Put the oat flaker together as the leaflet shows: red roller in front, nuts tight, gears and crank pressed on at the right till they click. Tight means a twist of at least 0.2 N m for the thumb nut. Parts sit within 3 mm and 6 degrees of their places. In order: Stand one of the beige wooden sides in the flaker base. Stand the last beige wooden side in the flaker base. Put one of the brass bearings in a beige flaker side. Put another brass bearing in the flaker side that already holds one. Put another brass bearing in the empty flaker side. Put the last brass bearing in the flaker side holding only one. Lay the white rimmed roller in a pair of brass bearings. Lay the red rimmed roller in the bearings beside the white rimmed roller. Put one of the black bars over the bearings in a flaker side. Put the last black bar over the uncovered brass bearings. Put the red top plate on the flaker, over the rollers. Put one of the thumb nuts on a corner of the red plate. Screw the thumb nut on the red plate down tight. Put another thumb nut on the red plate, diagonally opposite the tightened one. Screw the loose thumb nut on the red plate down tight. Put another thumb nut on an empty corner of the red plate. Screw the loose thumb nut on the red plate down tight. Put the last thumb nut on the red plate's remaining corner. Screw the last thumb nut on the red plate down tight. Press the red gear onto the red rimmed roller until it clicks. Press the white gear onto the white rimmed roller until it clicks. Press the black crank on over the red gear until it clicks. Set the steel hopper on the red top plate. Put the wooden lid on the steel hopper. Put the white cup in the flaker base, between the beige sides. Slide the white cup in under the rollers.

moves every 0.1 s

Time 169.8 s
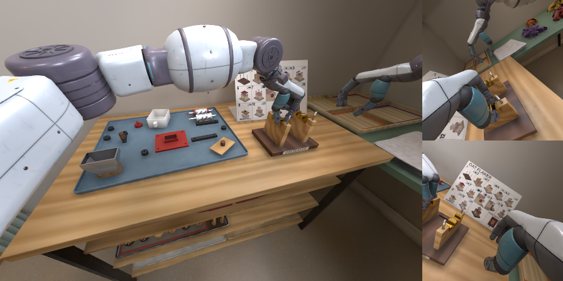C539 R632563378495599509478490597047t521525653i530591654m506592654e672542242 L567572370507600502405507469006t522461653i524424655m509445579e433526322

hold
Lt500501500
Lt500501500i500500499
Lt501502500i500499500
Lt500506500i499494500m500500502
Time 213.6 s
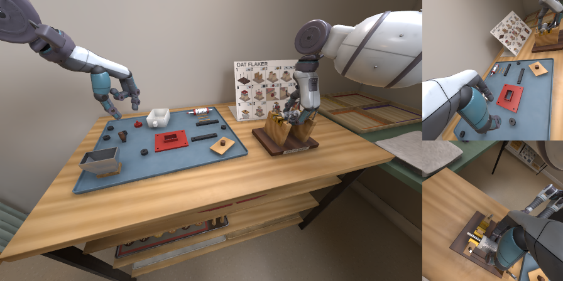C539 R580573381488588545523547415028t522535653i530583655m506584654e644526294 L434553350500600500460500408025t521473653i522411655m509446593e341521249

hold
hold
hold
hold
hold
hold
hold
R500499499
hold
R500500499
hold
hold
R500501499
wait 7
R500498500
hold
L500500500
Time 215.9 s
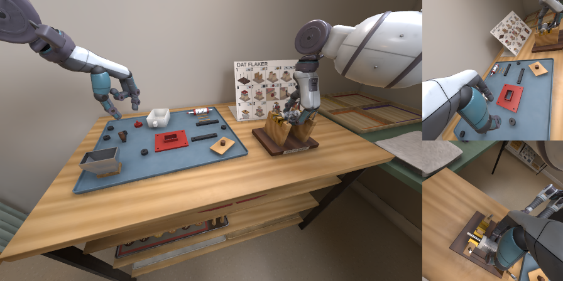C539 R580573381488588545523547415028t522535654i530583655m506583654e645526294 L434553350500600500460500408025t521473653i522411655m509446593e341521249

R500499499
R500498499
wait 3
R500500500t502525492i499484495m500492497
Rt500507498i500495499m500497499
Rt500499500i500501500m500501500
hold
Ri500501500m500501500
Rt500500499m500501500
Rt500497500i500503500m500503500
Rt500492500i500507500m500507500
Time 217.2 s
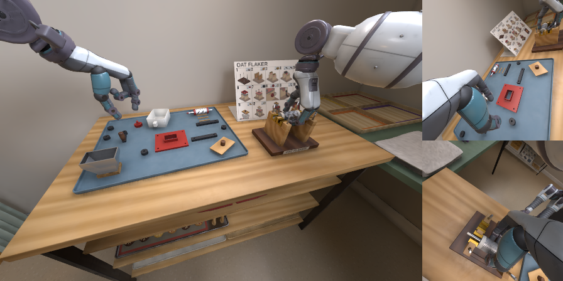C539 R580573381488588545523547415036t521531653i530587655m506587655e645526294 L434553350500600500460500408025t521473653i522411655m509446593e341521249

Rt500492500i500507500
Rt500496500i500503500m500503500
Ri500499500m500499500
Rt500501500
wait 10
R501498497
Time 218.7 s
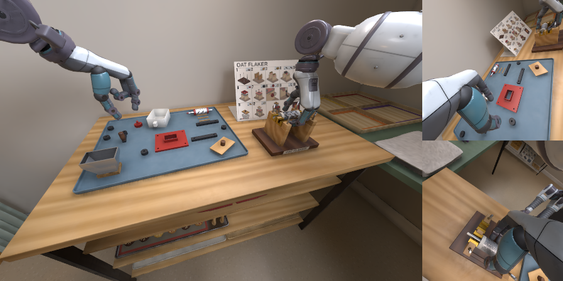C539 R580573381488588545523547415045t521525653i530590655m506591655e645526294 L434553350500600500460500408025t521473653i522411655m509446593e341521249

R502495493
R503487489
R503478488500501500500
R500467492498503500500
R496461498495506500500e489482508
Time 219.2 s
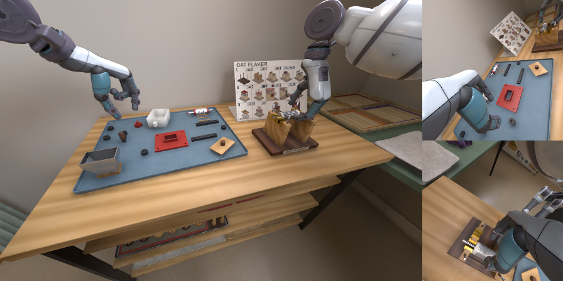C539 R581562376489589544520545413044t521526653i530590655m506591655e646524292 L434553350500600500460500408025t521473653i522411655m509446593e341521249

R490460505493510499500
R486465509492512498500
R483478511493514499500e475484521
R482489511495516501500
R482495510496517502500
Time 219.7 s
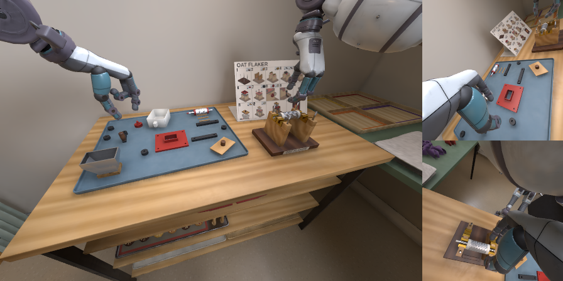C539 R574549380499594535498535406044t521526653i530590655m506591655e635515302 L434553350500600500460500408025t521473653i522411655m509446593e341521249

R481497510496516502500
R480497511496516501500
R478498511496516501500e482495513
R478498510497516502500
R478498510497516502500
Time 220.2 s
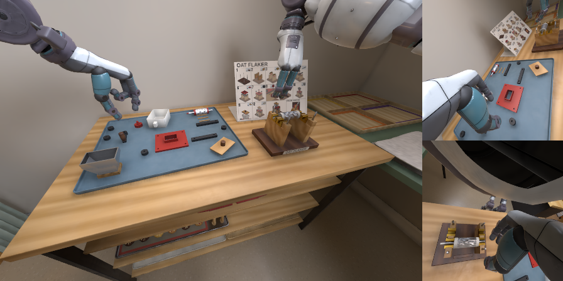C539 R563548385506596527469527409044t521526653i530590655m506591655e625513309 L434553351500600500460500408025t521473653i522411655m509446593e341521249

R477499509496516502500
R476499510496516502500
R477499510497516502500e485497509
R477499510497516502500
R479499510497516502500
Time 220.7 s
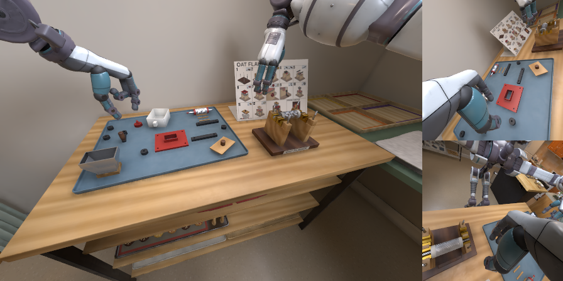C539 R551547390510598517443520421044t521526653i530590655m506591655e616512315 L434553350500600500460500408025t521473653i522411655m509446593e341521249

R479500511497516502500
R479501511496516502500e487499507
R479501511497516502500
R480500510498517502500
R480501509499517503500
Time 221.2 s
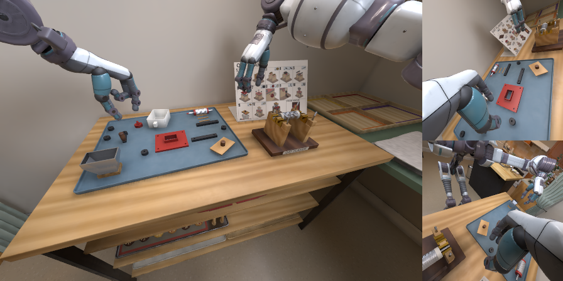C539 R539548395511599507421513441044t521526653i530590655m506591655e609513319 L434554351500600500460500408025t521473653i522411655m509446593e341521249

R481501510500516503500
R481503511501516503500e498499501
R480504511501517503500
R479503509500517503500
R480504508500516503500
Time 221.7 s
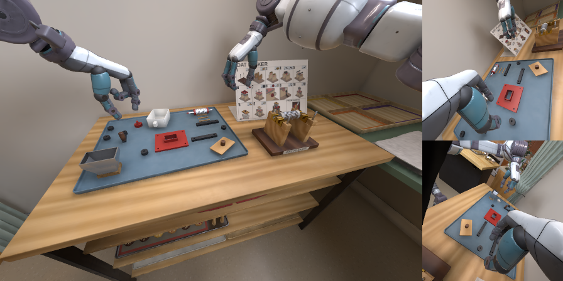C539 R528549400509600504406509468044t521526653i530590655m506591655e607513320 L434553350500600500460500408025t521473653i522411655m509446593e341521249

R483505507501515503500
R490503505501510502500e503498498
hold
hold
hold
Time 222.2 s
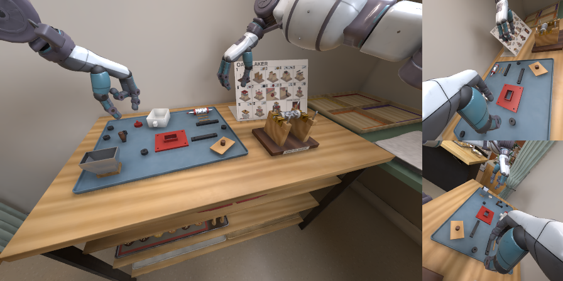C539 R525549402507600503403508479044t521526653i530590655m506591655e607512320 L434553350500600500460500408025t521473653i522411655m509446593e341521249

R493503503500506501500t500501500i500499500m500499500
R485506508500513502500
R482507511500517502500
R482507512500517503500
R481508511500517503500e499498500
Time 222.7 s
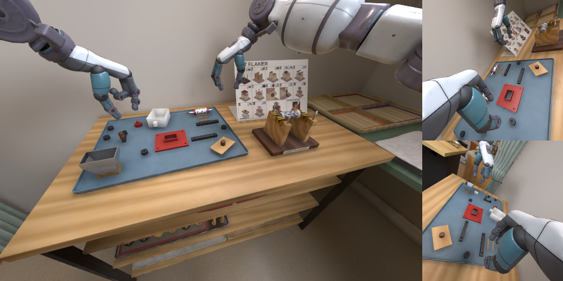C539 R517552406504600501400504503043t521526653i530589655m506590655e607513320 L434553350500600500460500408025t521473653i522411655m509446593e341521249

R481509511500517503500
R481507512500517503500
R482507512500517502500
R484508513501517502500e497494500
R485509513502517502500t500501500i500499500
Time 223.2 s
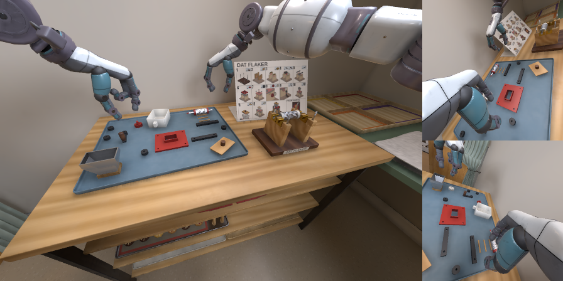C539 R507557413501600499406501534043t521526653i530589655m506590655e604512321 L434554351500600500460500408025t521473653i522411655m509446593e341521249

R485509512502517502500m500499500
R485510512502517502500
R485511512502517501500e492489500
R485512513502517501500
R485512513503517501500
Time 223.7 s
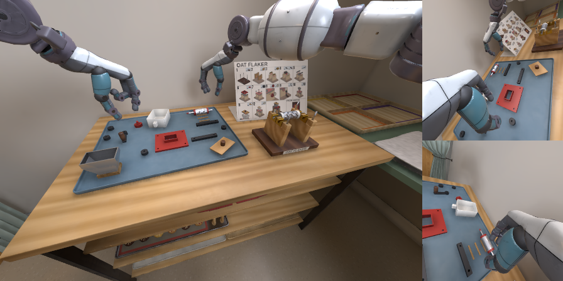C539 R499563419498600501421498561041t522527653i530588655m506589655e600507322 L434553350500600500460500408025t521473653i522411655m509446593e341521249

R485513512503516501500t500501500e486487501
R486515513502517501500
R487516514502517501500
R487517514502517501500
R487517513502517501500e482499506
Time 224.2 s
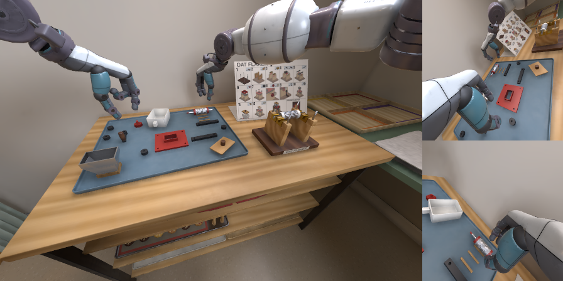C539 R492570426497600504443495582040t522528653i530588655m506589655e591501323 L434553350500600500460500408025t521473653i522411655m509446593e341521249

R487517513503517501500e483506508
R488518514503517501500e482509509
R490518513502515500500
R492514512501512500500
R494510508501509500500
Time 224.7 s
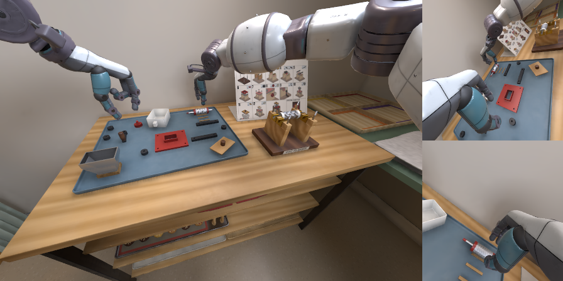C539 R486579432497600507466493594040t522528653i530588655m506589655e581505327 L434553350500600500460500408025t521473653i522411655m509446593e341521249

R497507505501506500500
R499504503501503500500
R500501501501501500500
R500500500
hold
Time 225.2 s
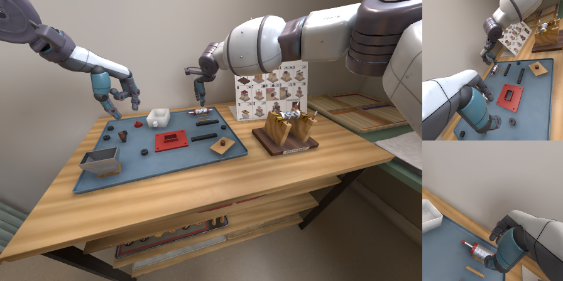C539 R485580433497600508470492595040t522528653i530588655m506589655e578505328 L434553350500600500460500408025t521473653i522411655m509446593e341521249

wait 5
R499502501
R498505502
R498510503
R498514504t500499500i500501500m500501500
R498518504e494506503
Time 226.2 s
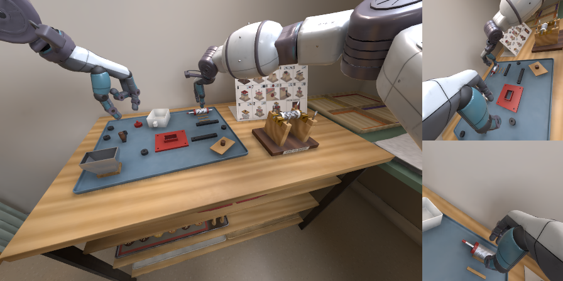C539 R485584435498600508470492595041t522528653i530589655m506589655e577507329 L434553350500600500460500408025t521473653i522411655m509446593e341521249

R498519504
R498518502
R499516501t500499500
R500511500
R500507499
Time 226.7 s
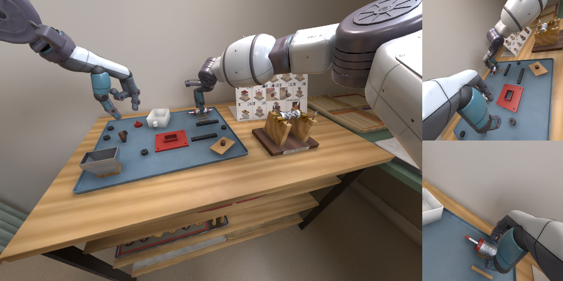C539 R484592436498600508470492595043t522526653i530589655m506590655e575511330 L434553350500600500460500408025t521473653i522411655m509446593e341521249

R500504499
hold
hold
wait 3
R500501500
R500503500
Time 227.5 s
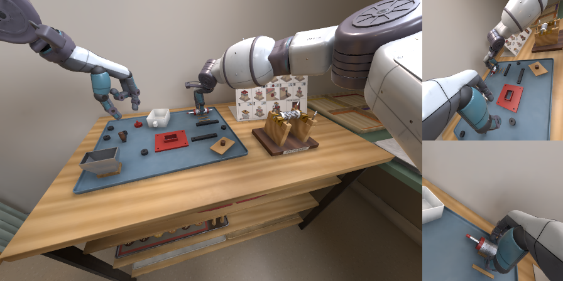C539 R484594436497600508470492595043t521526653i530589655m506590655e575512330 L434553350500600500460500408025t521473653i522411655m509446593e341521249

R500505501
R500505501
R500505501
R500504500
R500503500
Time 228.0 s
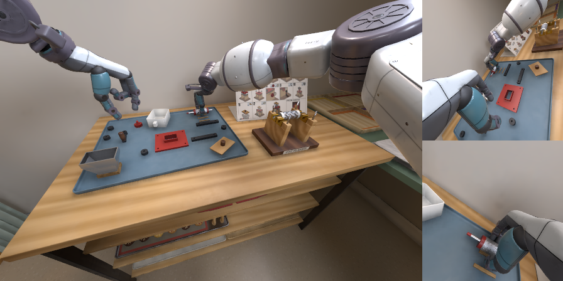C539 R484596436498600508470492595043t521526653i530589655m506590655e575513331 L434553350500600500460500408025t521473653i522411655m509446593e341521249

R500502500
hold
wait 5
R500501500t500501500i500499500m500499500
Rt500503500i500498500m500498500
R499502500i500497500m500499500
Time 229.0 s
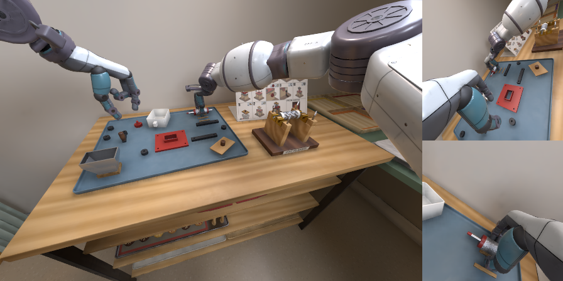C539 R484597436498600508470492595041t522527653i530588655m506589655e575514331 L434553350500600500460500408025t521473653i522411655m509446593e341521249

Rt500508499i500494499m500497500
Rt500503500i500497500m500497500
R500501501t500505500i500499500m500495500
Rt500503500m500495500
Rt500501500i500498500m500499500
Rt500508498i500493499m500498499
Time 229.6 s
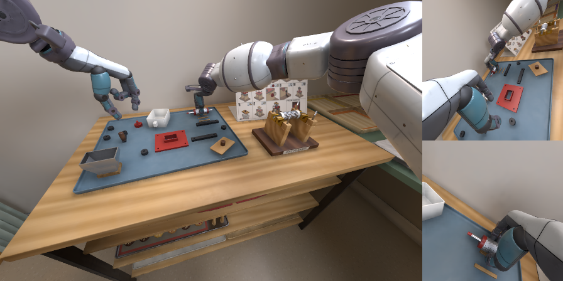C539 R484597436498600508470492595032t522533653i530584655m506585655e575514331 L434553350500600500460500408025t521473653i522411655m509446593e341521249

Rt501516496i499488497m500495498
Rt502521494i499486496m500493497
hold
Rt502520494i500486496m500492497
Rm500492498
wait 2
R500499500t502525492i500483495m500491497
R500497499t502527492i500482495
R500495499m501490497
R500493500e498494499
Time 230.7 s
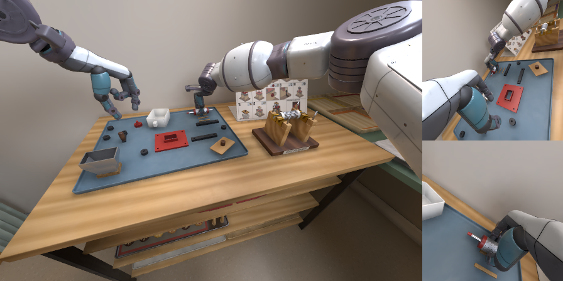C539 R484597436498600508470492595029t521534653i531583655m506584655e575514331 L434553350500600500460500408025t521473653i522411655m509446593e341521249

R499490500
R499488500
R501488499
R502487499
R501488499
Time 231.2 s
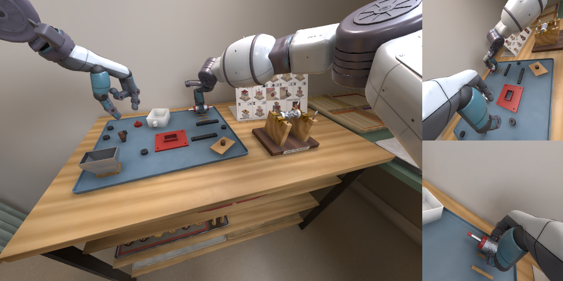C539 R484592436497600508470492595029t521534653i531583655m506584655e575511330 L434553350500600500460500408025t521473653i522411655m509446593e341520249

R500490500
R500493500
R500494499
hold
hold
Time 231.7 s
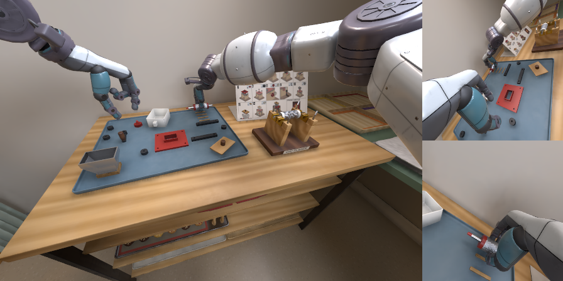C539 R484590436497600508470492595029t521534653i531583655m506584655e576510329 L434553350500600500460500408025t521473653i522411655m509446593e341521249

hold
R500495499500499500500t504530490i499480494m500489496
R500491497500498500500t504533488i499478493m500488495
R502485495499496500500
R503480493498494499500e509494496
R505476491498492499500
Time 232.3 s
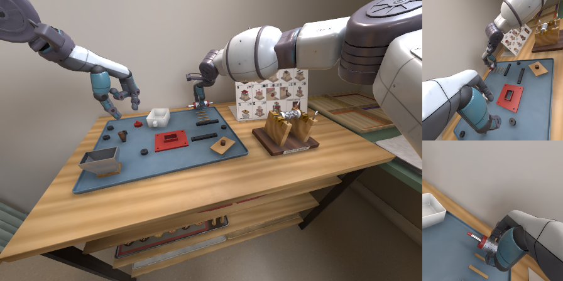C539 R485585434498600507465493593028t522534653i531583655m506584654e578509329 L434553350500600500460500408025t521473653i522411655m509446593e341521249

R505475490498490499500t504533488
R506477488498488500500e517497495
R507477487499487500500
R510478486499486499500
R512480487499486499500
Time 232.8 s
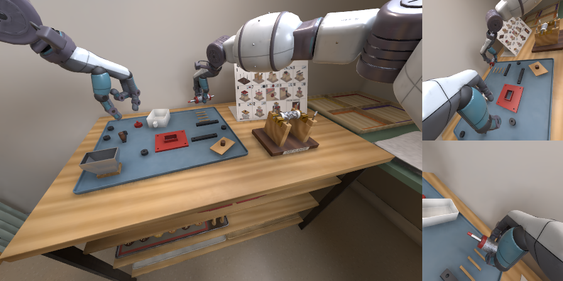C539 R488574428498600504445495584028t522534653i531583655m506584654e587508326 L434553350500600500460500408025t521473653i522411655m509446593e341521249

R513482488499486500500
R514482488499486500500
R515483486498486499500e517504495
R516482486498486499500
R516482485499486499500
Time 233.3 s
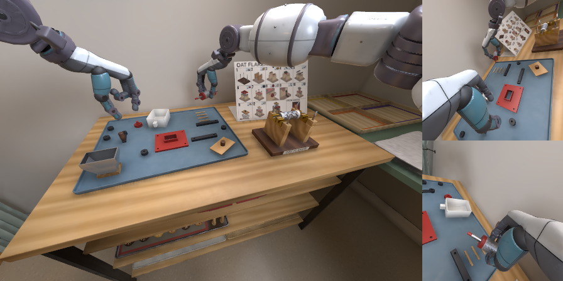C539 R496566421499600502426497567028t522534653i531583655m506584654e597511324 L434553350500600500460500408025t521473653i522411655m509446593e341521249

R516484485499485500500
R517485485498485500500
R517487485498486499500e512503495
R516489486499486499500
R514490488499486499500
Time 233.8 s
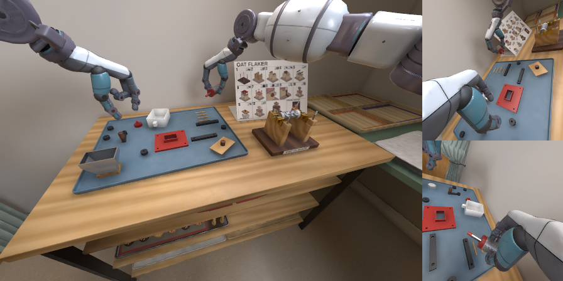C539 R504559413500600502411499545028t522534653i531583655m506584654e605513321 L434553350500600500460500408025t521473653i522411655m509446593e341521249

R515490489498486499500
R514489489498486499500
R514490489499486498500e503501498
R515491490500486498500
R515491490500486498500
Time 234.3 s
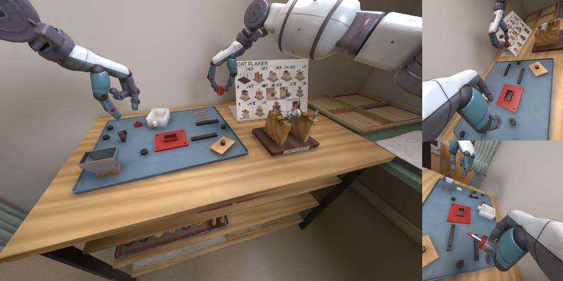C539 R512554408502600501402501521028t522534653i531583655m506584654e608515320 L434553350500600500460500408025t521473653i522411655m509446593e341520249

R515491489499486498500
R515492489499486497500e500498499
R515492490500486497500
R514492490500486497500
R515493489500486498500
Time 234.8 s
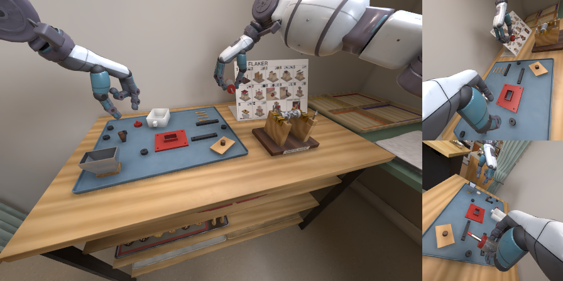C539 R520551403505600503400505495028t522534653i531583655m506584654e609516320 L434553350500600500460500408025t521473653i522411655m509446593e341520249

R515493490499486498500
R515492491499486497500e498496499
R514493492500486497500
R514493492500486497500
R514495491499486497500
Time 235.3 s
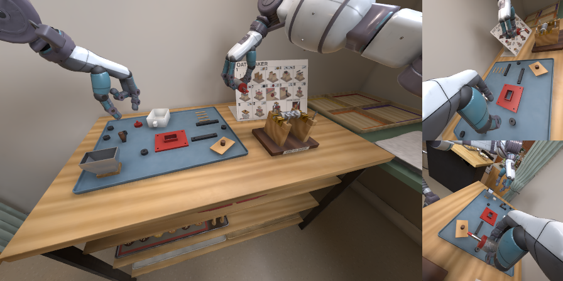C539 R529548399508600505405509470028t522534653i531583655m506584654e610516320 L434553350500600500460500408025t521473653i522411655m509446593e341521249

R514494491500486498500
R515495492500486498500e499495499
R515495492500486497500
R515494492500486497500
R514494492500487497500
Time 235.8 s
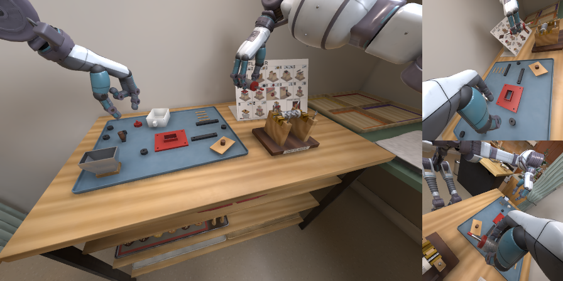C539 R537546395509599508416512447028t522534653i531583655m506584654e610514319 L434552350500600500460500408025t521473653i522411655m509446593e341520249

R510496495499492498500
hold
hold
hold
hold
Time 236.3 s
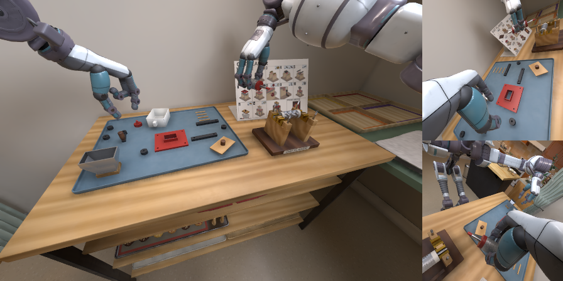C539 R539545393510599508420513441028t522534653i531583655m506584654e610514319 L434552350500600500460500408025t521473653i522411655m509446593e341520249

hold
R500497498
hold
hold
hold
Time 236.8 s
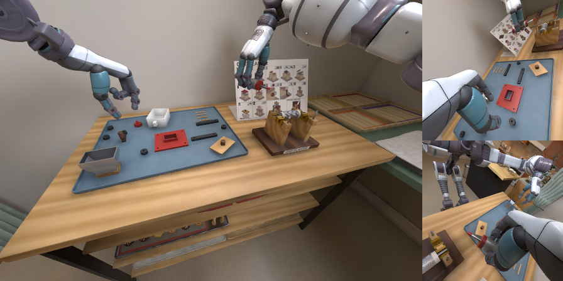C539 R539545393510599508420513441028t522534653i531583655m506584654e610514319 L434552350500600500460500408025t521473653i522411655m509446593e341520249

R506498496501494499500
R513498492503489498500
R517498489505487498500e513497492
R518497488506488497500
R518498486507489497500
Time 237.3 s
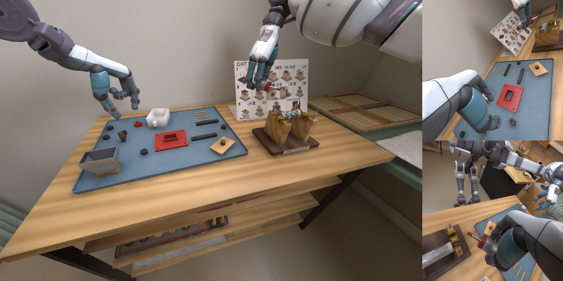C539 R547545389512598518434521428028t522534653i531583655m506584654e615514316 L434552350500600500460500408025t521473653i522411655m509446593e341520249

R517499484507488497500
R518499484507488497500
R519498485507489497500e521497485
R519498486507489497500
R519497486507488497500
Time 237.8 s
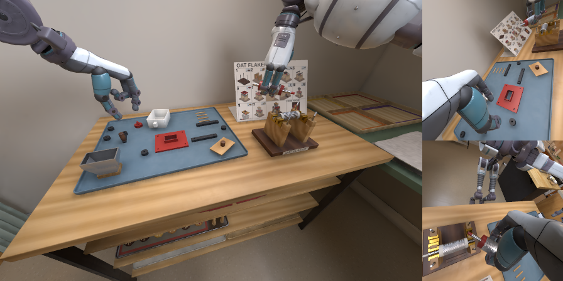C539 R557547383512593534452535420028t522535653i531583655m506584654e626515309 L434554351500600500460500408025t521473653i522411655m509446593e341521249

R520499486506488497500
R520499487507489497500
R520501487507489497500
R519501486507488496500e519501482
R518501487507488496500
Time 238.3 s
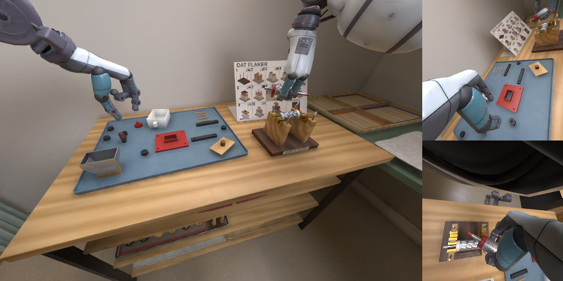C539 R567547377508587548472549417028t522535653i531583655m506584654e637517299 L434553350500600500460500408025t521473653i522411655m509446593e341521249

R516501488507489497500
R516502490507489497500
R516503491507489497500
R515502492506488497500
R513501492507488497500
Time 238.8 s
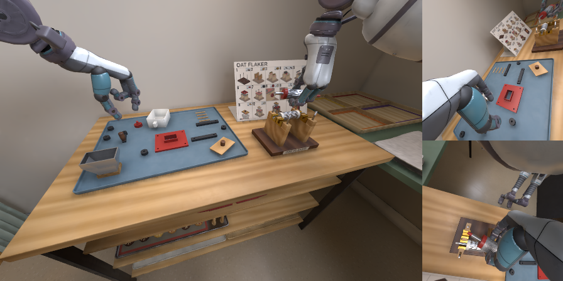C539 R575549373500580560493560420028t522535653i531583655m506584655e647520290 L434553350500600500460500408025t521473653i522411655m509446593e341521249

R511501494507489497500
R511502495507489497500e513504483
R510505496507489498500
R508509497507490500500
R507517499507491501500
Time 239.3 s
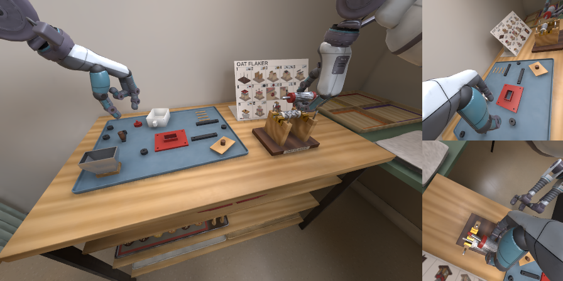C539 R580552371490571570509570430028t522535653i531583655m506584655e654523281 L434552350500600500460500408025t521473653i522411655m509446593e341520249

R506526500507492501500
R505528500506493501500e512513483
R504524500505494501500t505532489i498477492m500487495
R503516500503495501500
R502510499502497500500
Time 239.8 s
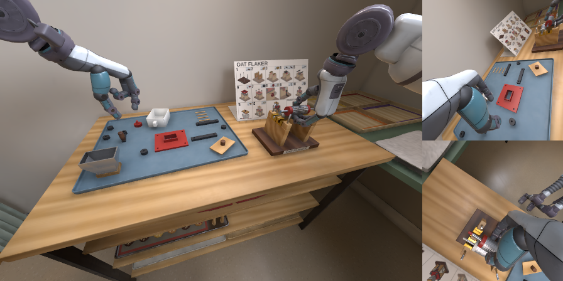C539 R581564372481564574516576438028t522535653i529584655m505584654e660530273 L434553350500600500460500408025t521473653i522411655m509446593e341521249

R502503500
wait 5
Rt503532489
hold
hold
R499499499
R499500499500499500500
